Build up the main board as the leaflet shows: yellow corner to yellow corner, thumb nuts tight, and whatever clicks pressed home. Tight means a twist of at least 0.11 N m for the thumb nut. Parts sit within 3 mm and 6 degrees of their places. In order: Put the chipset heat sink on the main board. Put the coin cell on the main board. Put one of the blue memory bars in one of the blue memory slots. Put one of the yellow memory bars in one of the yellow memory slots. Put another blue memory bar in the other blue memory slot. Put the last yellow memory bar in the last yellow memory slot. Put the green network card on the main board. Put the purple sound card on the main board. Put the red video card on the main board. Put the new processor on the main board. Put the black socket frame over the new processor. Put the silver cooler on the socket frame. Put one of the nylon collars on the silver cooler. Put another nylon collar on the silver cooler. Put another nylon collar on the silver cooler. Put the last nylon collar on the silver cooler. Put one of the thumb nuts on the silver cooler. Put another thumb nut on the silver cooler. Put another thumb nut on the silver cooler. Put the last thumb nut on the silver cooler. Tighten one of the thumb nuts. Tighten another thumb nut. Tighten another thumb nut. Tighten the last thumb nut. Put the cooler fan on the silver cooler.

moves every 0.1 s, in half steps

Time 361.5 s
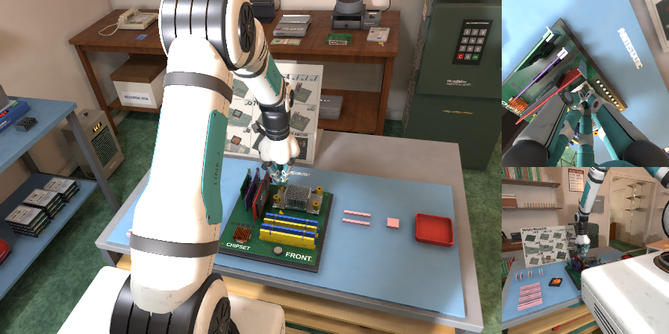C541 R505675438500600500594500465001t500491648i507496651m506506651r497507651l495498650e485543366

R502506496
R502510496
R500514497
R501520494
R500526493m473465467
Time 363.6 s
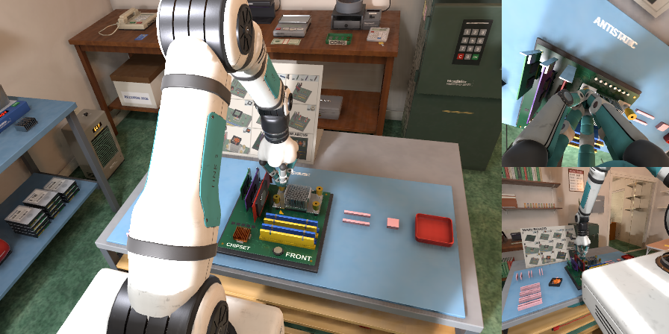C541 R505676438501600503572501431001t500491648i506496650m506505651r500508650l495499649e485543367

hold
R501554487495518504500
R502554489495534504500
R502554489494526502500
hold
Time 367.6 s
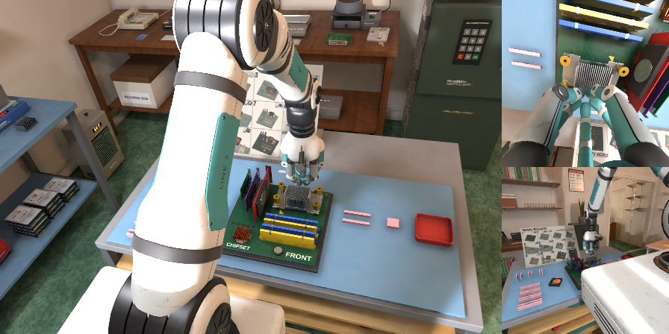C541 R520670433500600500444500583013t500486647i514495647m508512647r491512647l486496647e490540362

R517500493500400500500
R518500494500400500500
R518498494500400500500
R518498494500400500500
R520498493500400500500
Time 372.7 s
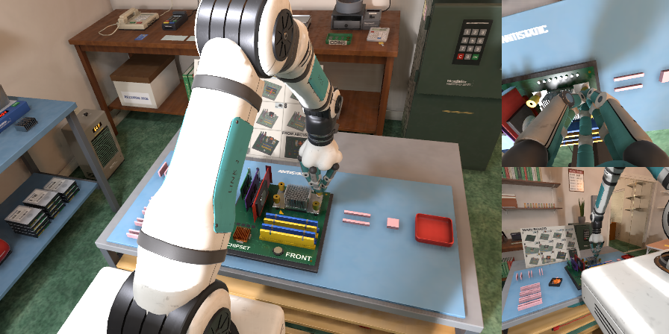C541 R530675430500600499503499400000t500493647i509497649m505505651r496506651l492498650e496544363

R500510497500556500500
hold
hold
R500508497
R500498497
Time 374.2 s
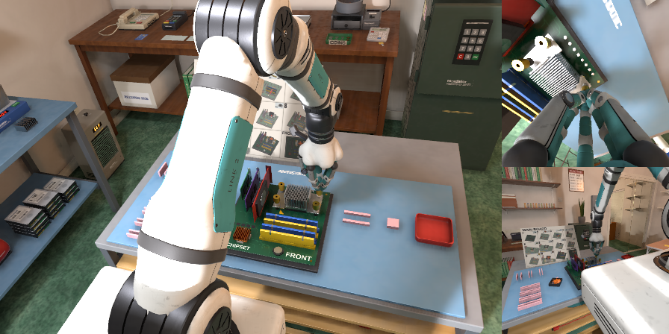C541 R530674430500600500598500478000t500493647i509497649m505506651r496506651l492498650e496543362

R500498497500398500500
R499500498500396500500
R499498498500396500500
R502498499500398500500
R502498499500398500500
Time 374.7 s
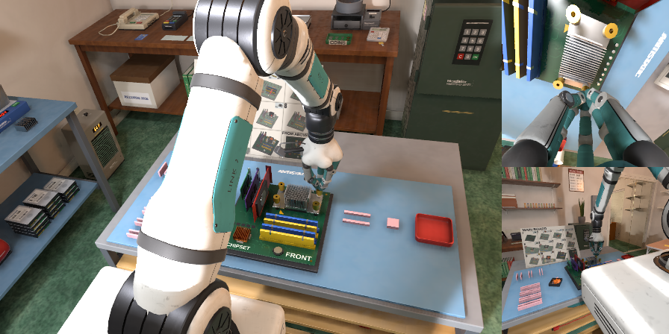C541 R530674430500600500573500568000t500493647i509497649m505506651r496506651l492498650e496543362

R500500497500398500500
R500498497500398500500
R500498497500398500500
R500498497500398500500
R499498498500398500500
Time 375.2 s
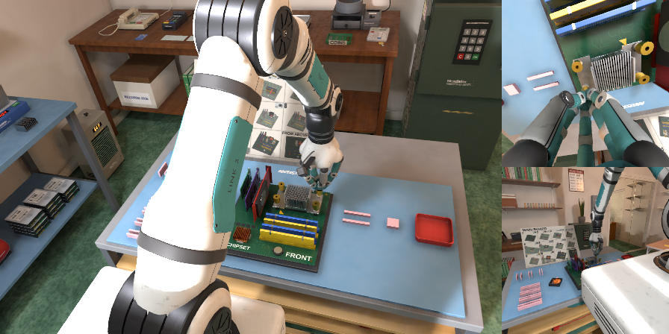C541 R530674430500600500485500599000t500493647i509497649m505506651r496506651l492498650e496543362

R500498500500398500500
R502500499500398500500
R500500497500398500500
R500498497500398500500
R499498498500398500500
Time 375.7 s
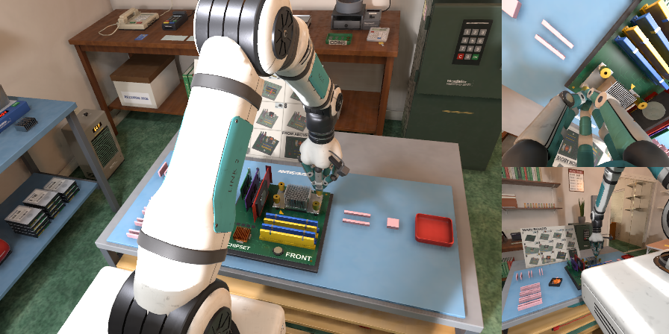C541 R530674430500600500410500544000t500493647i509497649m505506651r496506651l492498650e496543362

R499498498500398500500
R500498497500398500500
R500498497500398500500
R500498497500398500500
R500498497500398500500
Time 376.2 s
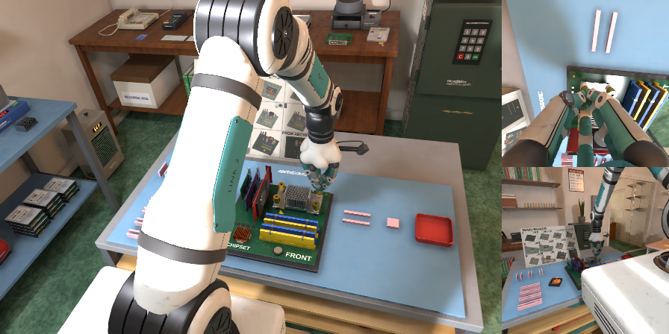C541 R530674430500600500413500451000t500493647i509497649m505506651r496506651l492498650e496543362

R500500497500408500500
R500508497500444500500
R499516496500490500500
R500512497502544499500
R501510494500586500500
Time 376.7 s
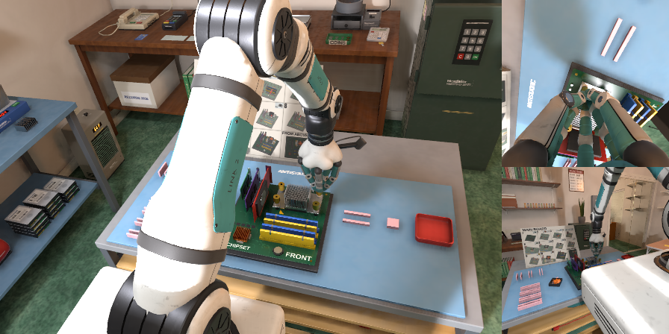C541 R530675430501600500419501441000t500493647i509497649m505506651r496507651l492498650e496543363

R501512494500602500500
R501512494500604500500
R501512494498604501500
R501512494498606501500
R501512494498606501500
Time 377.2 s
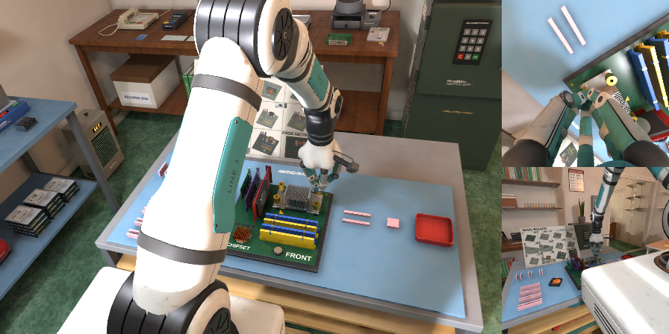C541 R530675430500600501406500533000t500493647i509497649m506506651r496507651l493499649e496543363

R501512494498604501500
R501512494498604501500
R501512494498606501500
R500512493498606501500
R500512493498604501500
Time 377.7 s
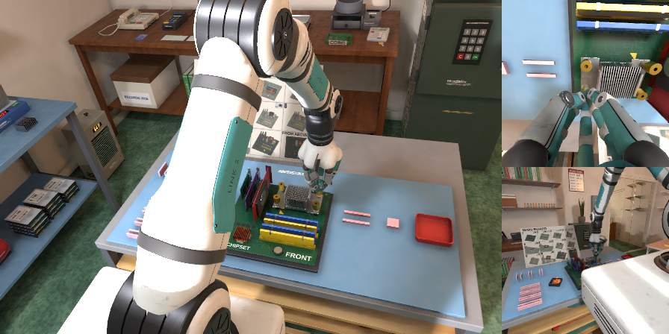C541 R530675430500600500474500597000t500493647i509497649m506506651r496507651l493499649e496544363

R501512494498604501500
R501512494498604501500
R500512493500604500500
R500512493500606500500
R500512493501606502500
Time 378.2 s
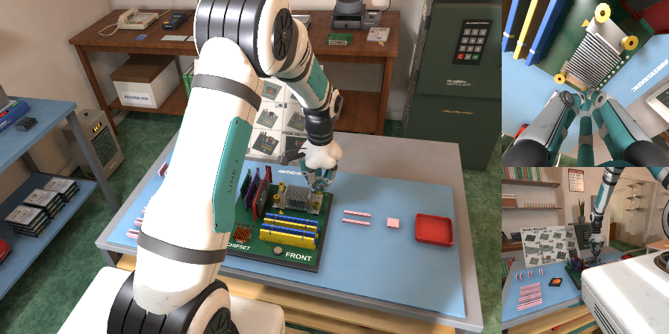C541 R530675430501600500565499576000t500493647i509497649m506506651r496507651l493499649e496544363

R501512494501604502500
R501512494500604503500
R500512493498604501500t500525482m474466468r524466468l537511470
R498512494500604500500t500522485i468511474m477470474r521469474l533510475
R498512494500606500500t500518489i473509480m480475480r517474480l528508481
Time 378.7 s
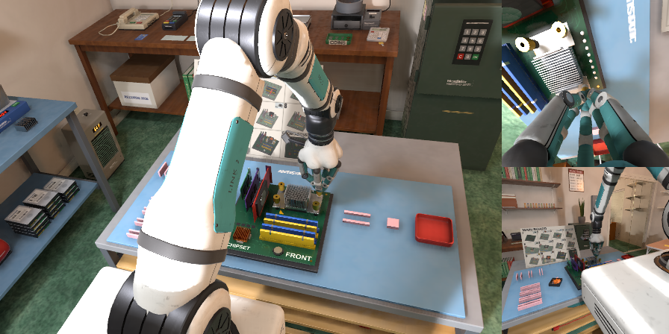C541 R530675430500600500599500490000t500493647i509497649m506506651r496508651l493499649e496544363

R499512496500606500500t500516490i476508483m482477483r516476483l525507484
R499512496500604500500i475508482m481476482r517475482l526507483
R496514495500604500500t500518488i473509480m480475480r517474480l527508481
R496514495500604500500i472509479m480474479r518473479l528508480
R498514494500604500500t500519487i471510478m479473478r519472477l529508479
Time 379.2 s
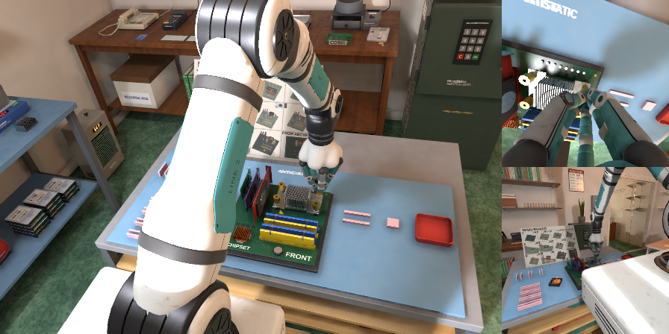C541 R530675430500600500548500412000t500493647i509497649m506506651r496508651l493499650e496544363

R499514496500606500500t500520487i470510477m478472477r519471476l530508478
R499514496500606500500t500521486i469510476m477471475r520470475l531509477
R499514496499592498500i468511475m477470474r521469474l532509476
R499514496499554498500t500522485i467511474m476469473r521468473l533509475
Rt500523484i466511472m475468471r522467471l534510473
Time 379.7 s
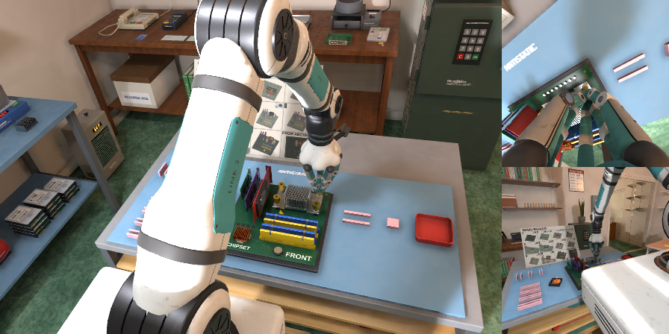C541 R530675430500600500478500402000t500493647i509497649m506506651r496508651l493499649e496544363

Rt500523483i465511471m475467470r523466470l535510472
Rt500524483i465512470m474466469r523466469l536510471
R500510497t500525482i464512468m474466467r524465467l537510469
R500498497i463512468m473465467r524464467
R502488499500488500500
R502486499500450500500l538511468
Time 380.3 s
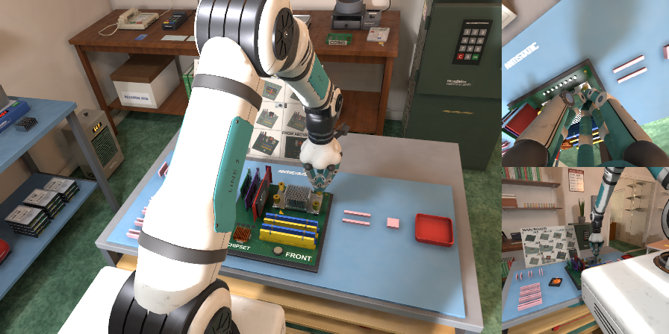C541 R530674431500600500487500401000t500494647i509497649m505506651r496507651l492499650e496543363

R500490497500414500500m474466467r524465467
R499496496500400500500t500518487i471510477m479473476r518473478l530508477
R499498496500398500500t500504495i488504490m491490489r507489489l511503490
R500498497500398500500t500493499i503499496m503506497r497503495l494497498
R502498499500398500500t500492500i505499498m505509499r494507498l491497499
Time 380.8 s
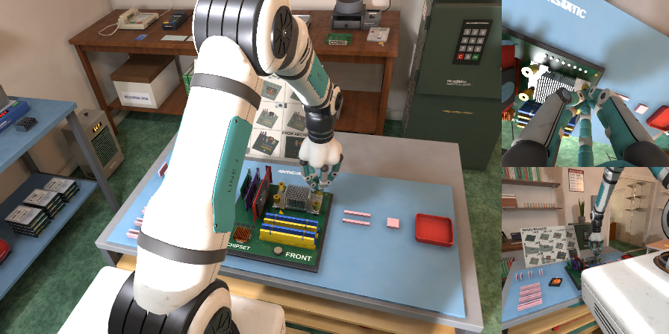C541 R530673430500600500572499431005t500490646i511496647m507508649r494509648l489497648e496543362

R502498499500398500500t500504501i495502502m498499501r501497501l504501502
R500498497500398500500t500503501i495502500m494493500r505493501l509502501
R500498497500398500500t500505500i493502498
R499500498498398501500t500506499i492502498r505493497l509503497
R500500500498398501500t500508496i485505493m491487492r509487492l516505491
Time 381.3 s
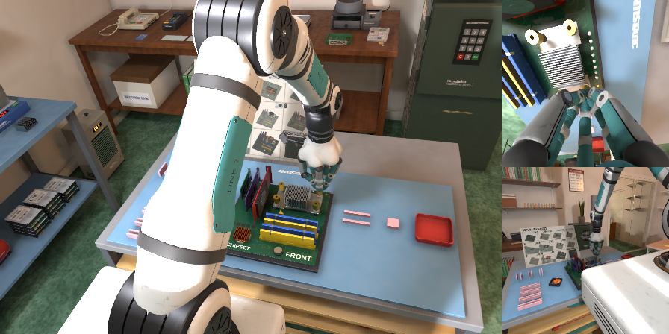C541 R530673430500600499598500521003t500491648i511496651m506508652r494508651l490496652e496543362

R502500499501398502500t500516490i472509484m482476483r517476483l529510482
R500500497501398502500t500524482i459513471m475465471r525466471l542514470
R500500497500398500500t500525481i457514468m473464467r526464467l543514467
R499500498500398500500t500524482r526465467
R499500498500398500500i458514467m474465467r526465467l543515466
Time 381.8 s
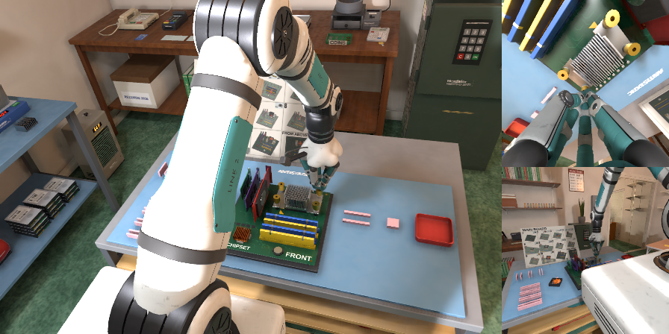C541 R530674430500600500538500592000t500494646i508497651m505506651r495506651l492497651e496543362

R500498497500398500500
R500498497500398500500
R500498497500398500500
R500500497500398500500
R502500499500398500500
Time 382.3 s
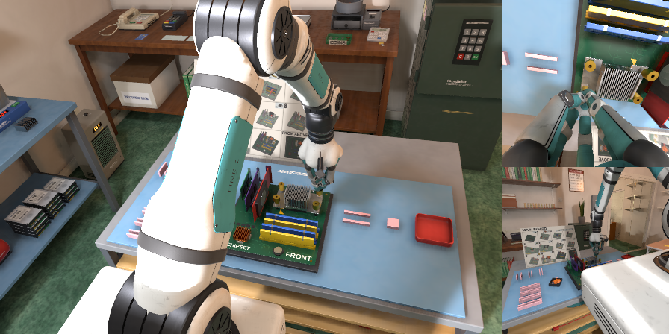C541 R530674430500600500446500584000t500494646i508497651m505506651r495505651l492497651e496543362

R502498499500398500500
R500498497500398500500
R500498497500396500500
R499498498500396500500
R499498498500398500500
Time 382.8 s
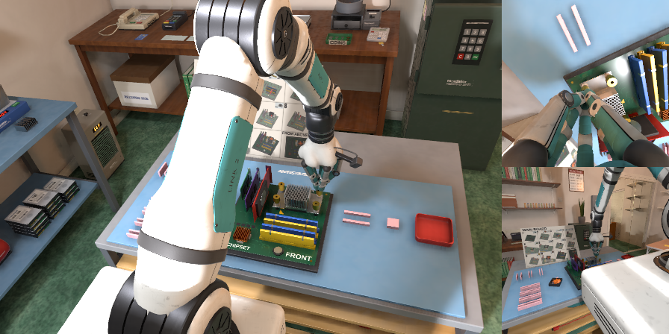C541 R530674430500600500400500502000t500494646i508497651m505506651r495505651l492497651e496543362

R500498497500398500500
R500498497500398500500
R500498497500398500500
R500502497500414500500
R500512497500454500500
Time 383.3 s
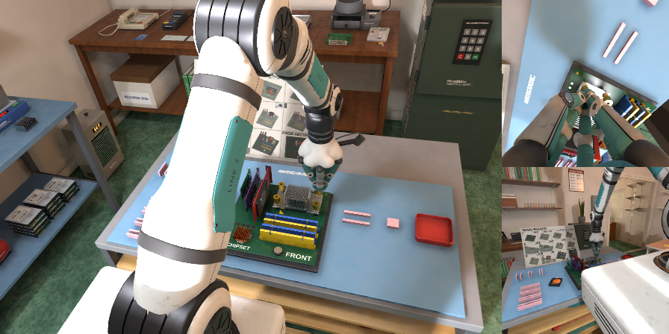C541 R530674430500600499433500425000t500494646i508497651m505506651r495505651l492497651e496543362

R499518496500502500500
R500512497503554500500
R500510497500590500500
R500510497500602500500
R500510497500604500500
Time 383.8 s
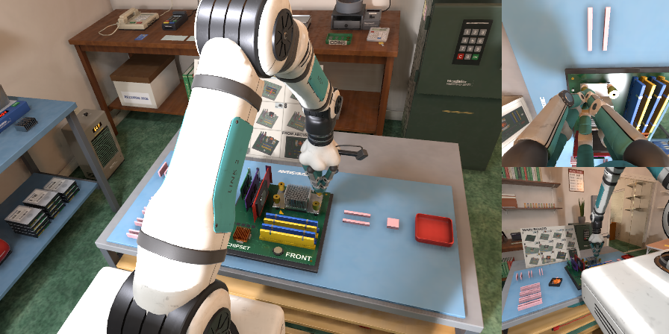C541 R530675430500600500402500479000t500494646i508497651m505506651r495506651l492497651e496544363

R500510497500606500500
R500510497500606500500
R500510497500604500500
R500512497500604500500
R502512496500606500500
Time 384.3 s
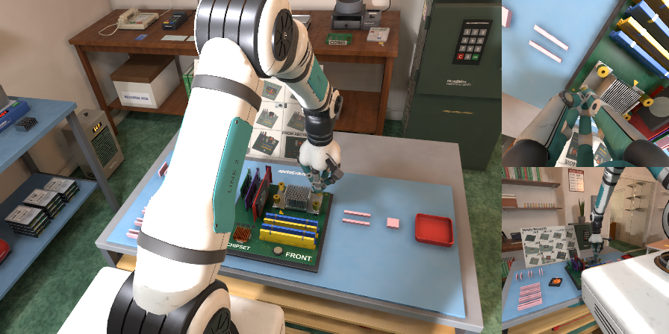C541 R530675430501600500428500569000t500494646i508497651m505506651r496506651l492497651e496544363

R501512494500606500500
R501512494500604500500
R501512494498604501500
R501512494500604503500
R501510494500604500500
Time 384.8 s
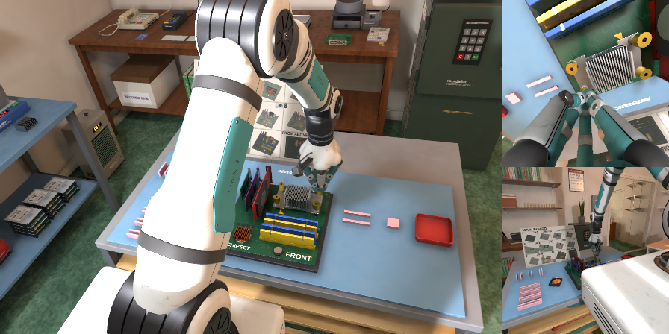C541 R530675430500600500516500599000t500494646i508497651m505506651r496506651l492497651e496544363

R500510493500606500500
R500510493500606500500
R500510493498604501500
R500510493498604501500
R500510493500604500500
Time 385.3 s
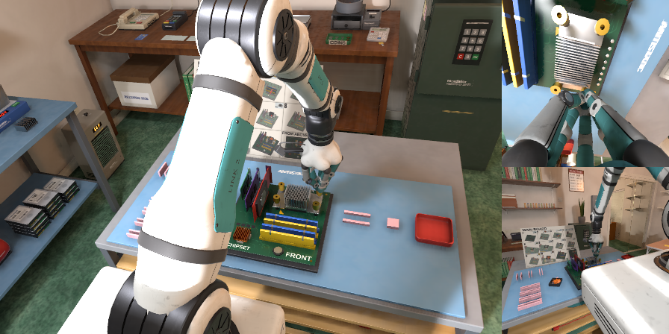C541 R530675430500600500590500543000t500494646i508497651m505506651r496506651l492497651e496544363

R500510493500604500500
R500510493500606500500
R498512494500606500500
R498512494500604503500
R498512494500604503500
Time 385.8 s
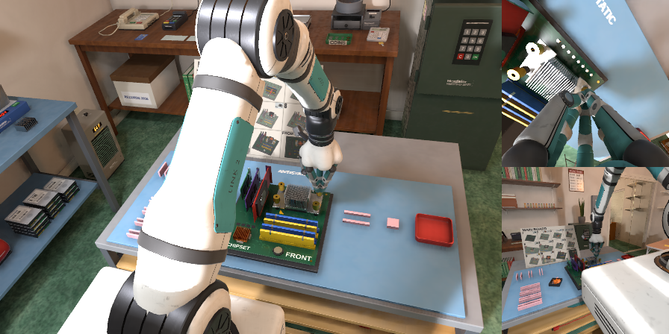C541 R530675430500600500586500450000t500494646i508497651m505506651r496506651l492497651e496544363

R498510494500606500500
R498510494500604500500
R498512497500604500500
R498512497498606501500
R498512497498606501500
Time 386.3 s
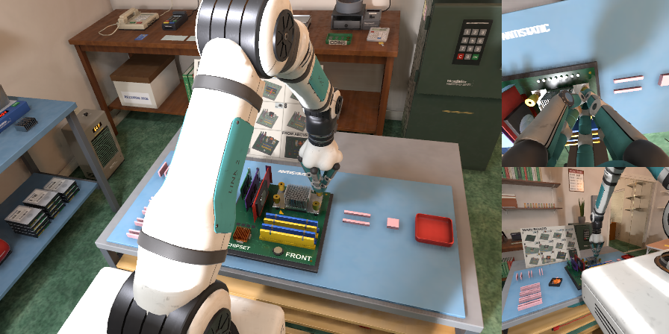C541 R530676430500600500507500400000t500494646i508497651m505506651r496506651l492497651e496544363

R499512496500584500500
R498512497500544500500
hold
hold
R499500496
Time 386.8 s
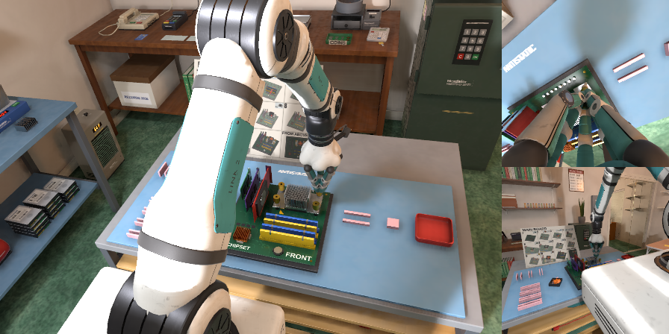C541 R530675430500600500478500402000t500494646i508496651m505506651r496506651l492497651e496544363

R500490497500494500500
R500488497500458500500
R500490497500420500500
R499496496500402500500
R499498498500398500500
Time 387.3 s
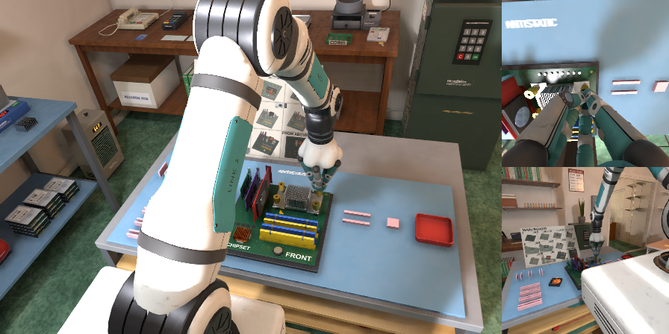C541 R530674430501600500537499407000t500494646i508497651m505506651r495505651l492497651e496543362

R499500498500398500500
R502500499501398502500
R502500499501398502500
R502498499500398500500
R500498497500398500500
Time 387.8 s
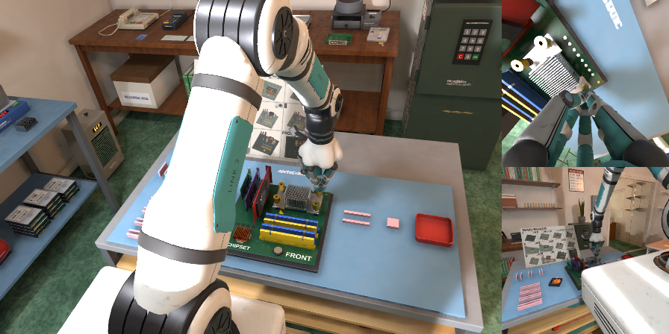C541 R530674430500600500598500478000t500494646i508497651m505506651r495505651l492497651e496543362

R500498497500398500500
R500498497500398500500
R502498499500398500500
R502500499500398500500
R500500497500398500500
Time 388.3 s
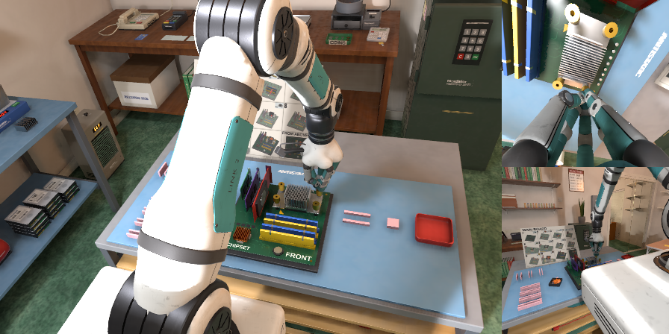C541 R530674430500600500573500568000t500494646i508497651m505506651r495505651l492497651e496543362

R499498498500398500500
R499498498500398500500
R500498497500398500500
R500498497500396500500
R500498497500396500500
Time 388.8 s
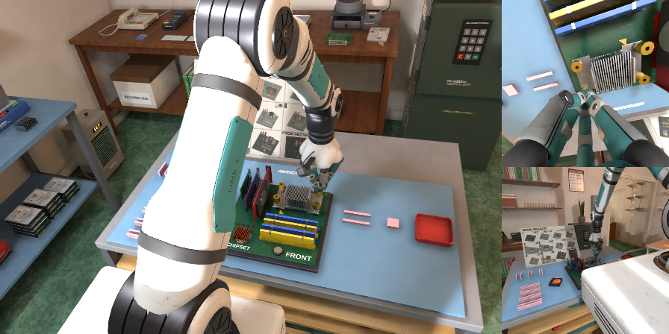C541 R530674430500600500485500599000t500494646i508497651m505506651r495505651l492497651e496543362

R500498497500398500500
R502498499499398498500
R500498500500398500500
R499500498500398500500
R499500496500398500500
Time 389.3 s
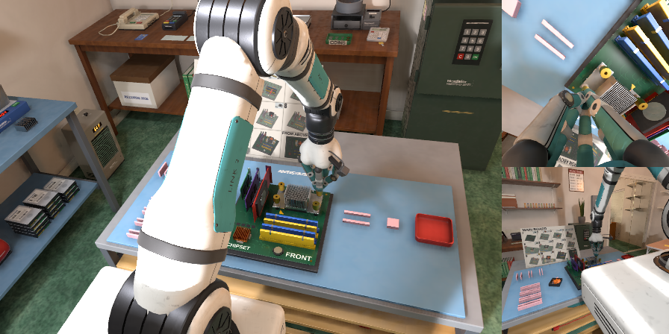C541 R530674430500600500410500543000t500494646i508497651m505506651r495505651l492497651e496543362

R500498497500398500500
R500498497500398500500
R500498497500398500500
R499498498500398500500
R500498500500398500500
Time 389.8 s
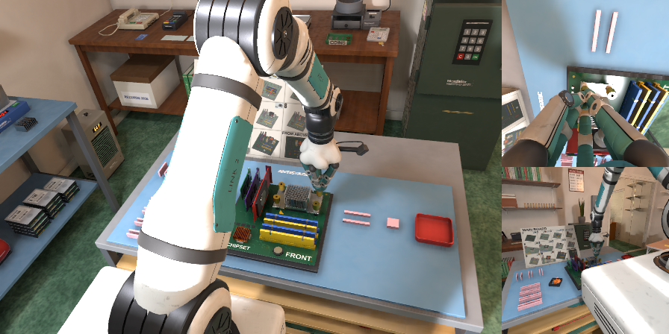C541 R530674430500600500413500450000t500494646i508497651m505506651r495505651l492497651e496543362

R502500499500408500500
R499510496500444500500
R499518496500492500500
R498514497500546500500
R500512497500584500500
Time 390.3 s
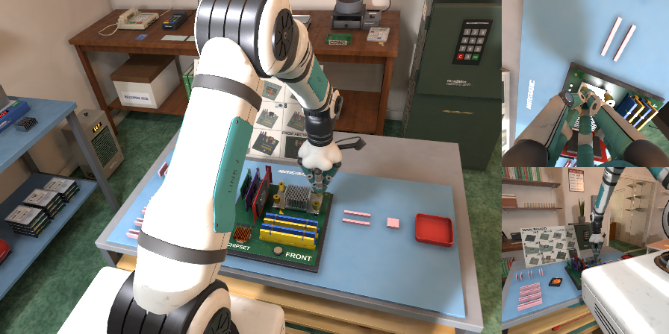C541 R530676430501600500419500441000t500494646i508496651m505506651r496506651l492497651e496544363

R500512497500600500500
R500512497500604500500
R499512496500606500500
R499512496500606500500
R501512494500604500500
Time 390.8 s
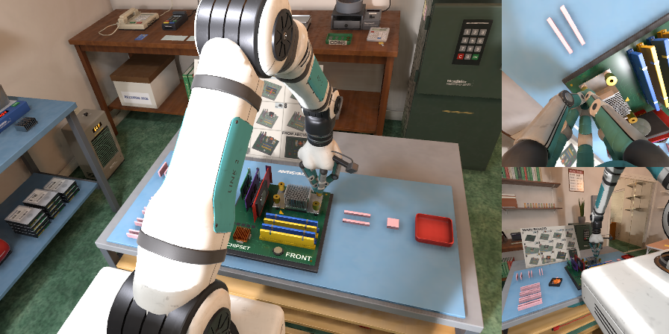C541 R530676430501600500406501533000t500494646i508497651m505506651r495506651l492497651e496544363

R501512494500604500500
R501512494500606500500
R501512494498606501500
R501512494498604501500
R503512493500604500500
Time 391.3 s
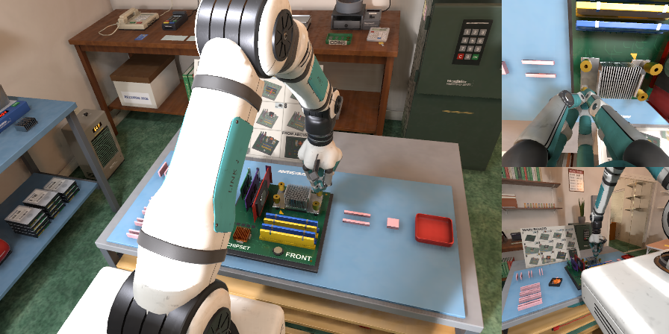C541 R530676431500600500474500596000t500494646i508497651m505506651r496506651l492497651e496544363

R503512493500604500500
R500512493500606500500
R500512493498606501500
R500512493498604501500
R500512493500604500500
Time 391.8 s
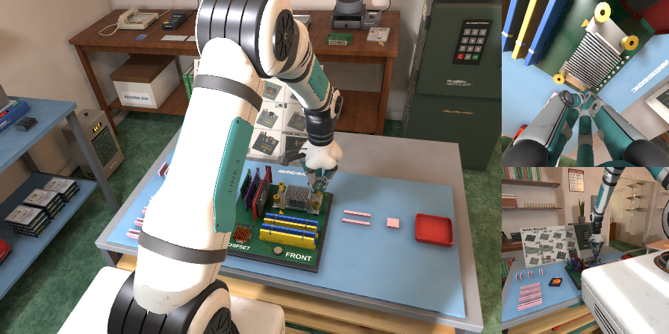C541 R530676430500600500565500576000t500494646i508497651m505506651r496506651l492497651e496544363

R500512493500604500500
R500512493500604500500
R500512493498606501500
R500512493500606503500
R500512493500604500500
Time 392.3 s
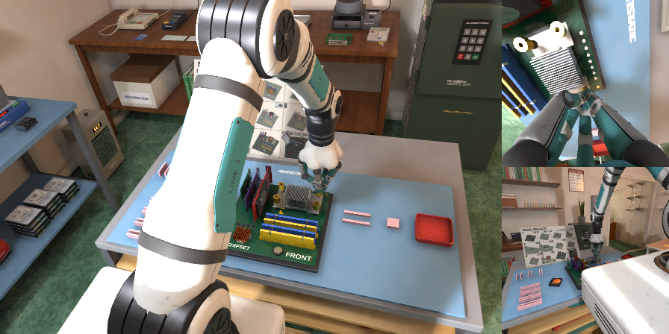C541 R530676430500600500599500490000t500494646i508496651m505505651r496506651l492497651e497544363

R498512494500604500500
R498512494500606500500
R499512496500606500500
R498512497498604501500
R499512496498604501500
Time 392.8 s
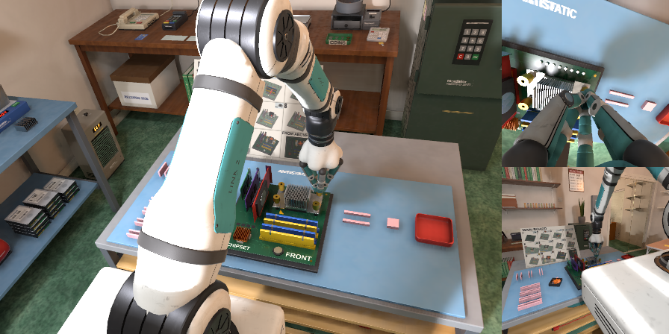C541 R530676430500600500548500412000t500494646i508497651m505506651r496506651l492497651e496544363

R499512496500604500500
R499512496500606500500
R500512497500592500500
R500512497500554500500
hold
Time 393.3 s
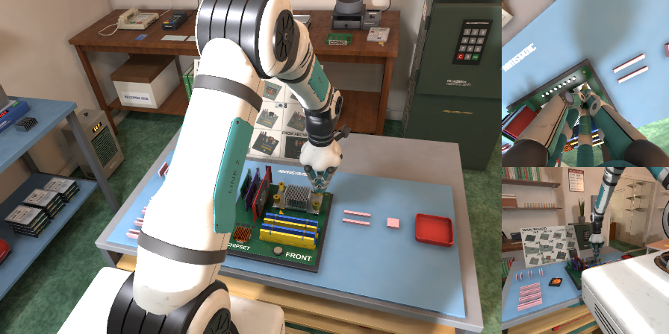C541 R530676430500600500478500402000t500494646i508497651m505506651r496506651l492497651e497544363

hold
R500500497
R502490499500494500500
R500490500500458500500
R499492498500418500500
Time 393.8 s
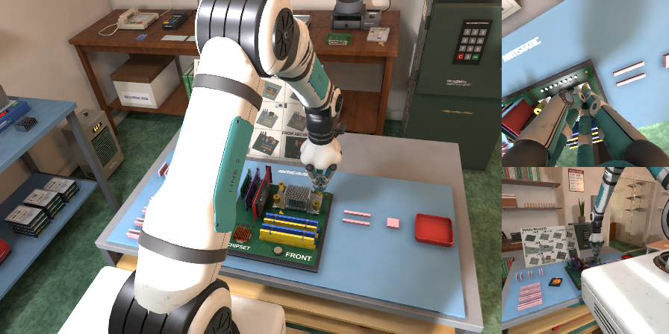C541 R530675430500600500500500400000t500494646i508497651m505506651r495505651l492497651e496543363

R500496497500398500500
R500498497500394500500
R499498498500394500500
R500498497501394502500
R500498497501394502500
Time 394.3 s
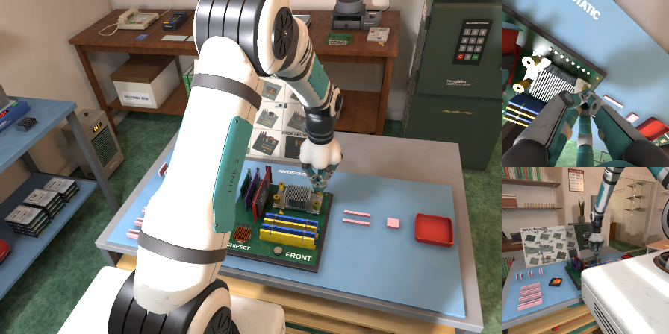C541 R530674430500600500584500446000t500494646i508497651m505506651r495505651l492497651e496543362

R500498497500396500500
R500500497500396500500
R500500497500394500500
R502498499500394500500
R502498499500394500500
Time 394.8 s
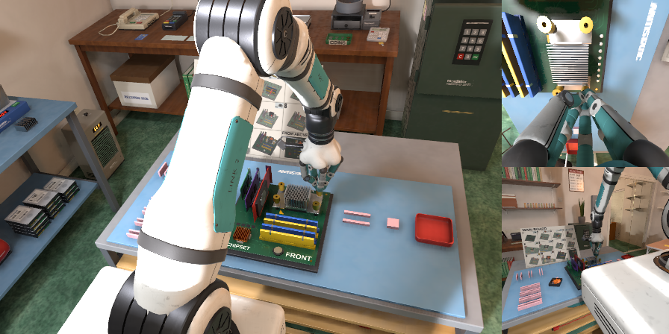C541 R530674430500600500591500542000t500494646i508497651m505506651r495505651l492497651e496543362

R500498497500394500500
R500498497500394500500
R499498498500394500500
R499500498500396500500
R499500498500396500500
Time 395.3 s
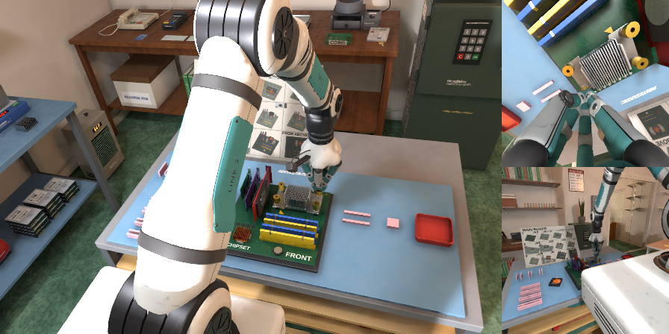C541 R530674430500600500514500599000t500494646i508497651m505506651r495505651l492497651e496543362

R500498497500394500500
R502498499500394500500
R502502499499408498500
R500512497499448498500
R498516497500496500500
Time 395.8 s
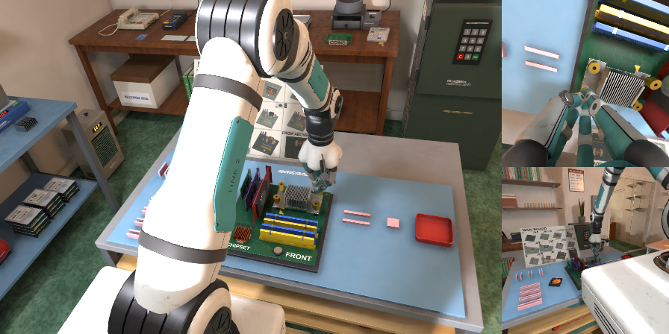C541 R530676430500600500445501583000t500494646i508496651m505505651r495505651l492497651e496544363

R499510496500550500500
R499510496500590500500
R499512496500606500500
R499512496500608500500
R499510496500608500500
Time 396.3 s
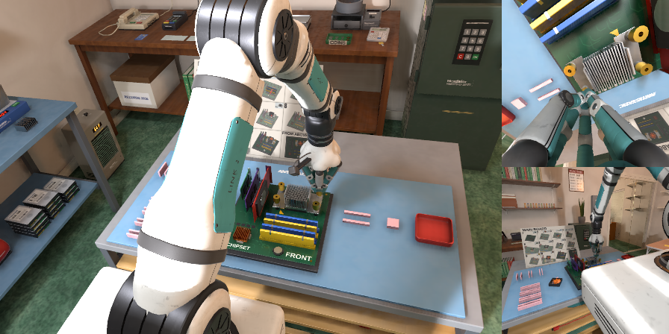C541 R530676430501600500526500597000t500494646i508496651m505505651r496505651l492497651e496544363

R499510496501608502500
R499512496501608502500
R499512496500608500500
R499512496498608501500
R499512496498608501500
